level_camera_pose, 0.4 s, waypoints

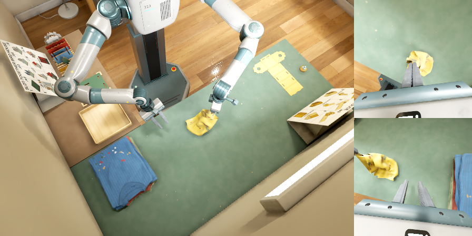R -67 1272 446, 40 89 -23, -78 19 -60, 34. L 222 1270 528, 0 100 0, -30 0 -96, 2. Base. Camera 1452, 1 94 35, 100 -1 0
R483818361540589477422519440034 L556818382500600500470500404002 B500500500

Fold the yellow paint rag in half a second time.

L556818382500600500470500404000
